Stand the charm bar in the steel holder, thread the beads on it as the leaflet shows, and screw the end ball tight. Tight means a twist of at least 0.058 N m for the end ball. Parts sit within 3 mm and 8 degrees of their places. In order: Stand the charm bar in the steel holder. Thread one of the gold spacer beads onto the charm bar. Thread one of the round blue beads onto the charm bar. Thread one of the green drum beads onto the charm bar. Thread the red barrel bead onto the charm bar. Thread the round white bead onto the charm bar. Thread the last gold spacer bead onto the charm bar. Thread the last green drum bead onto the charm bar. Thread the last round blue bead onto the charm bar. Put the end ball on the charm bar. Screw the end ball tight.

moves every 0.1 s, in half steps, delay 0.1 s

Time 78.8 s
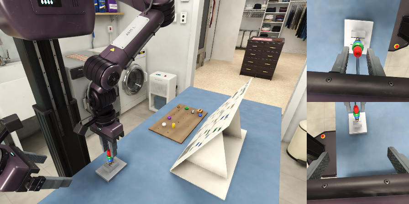C528 R436589322539574555581500442110e344521314 L461608356500600501419499559033e503497402

L525470538
L534468549e538468538
L542470558e541466547
L547480566e540474558
L551492570e538476563
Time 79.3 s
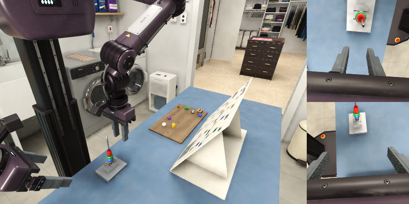C528 R436589322539574555581500442110e344521314 L471600369500600501419500559033e512490412

L554500571
L555506569
L553508568e525496578
L553508568e520504587
L552508570e514510597
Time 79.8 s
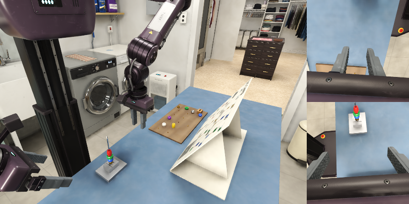C528 R436589322539574555581500442110e344521314 L485601387500600501419499559033e521486432

L553508568e508508597
L551508568e501506593
L551506568e496500589
L551510568e492496582
L552516566e487500576
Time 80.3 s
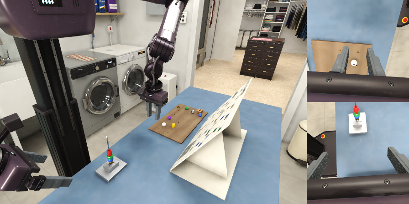C528 R436589322539574555581500442110e344521314 L500603406500600501419499559033e522487458

L551528563e484510562
L544542559
L532548542
L518548523
L506540508
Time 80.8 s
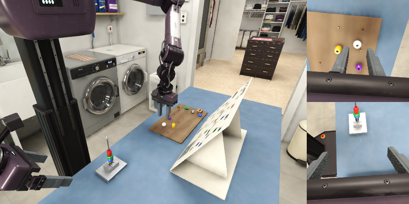C528 R437589322539574555581500442110e344521314 L511613420499600501419499559033e519489472

L501528504
L499514502
hold
hold
hold
hold
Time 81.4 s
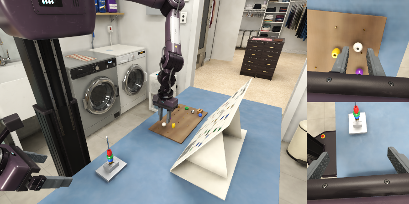C528 R436589322539574555581500442110e344521314 L512619421500600501419499559033e518493470

hold
L498500499
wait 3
L499502502
L499506502
L497512501
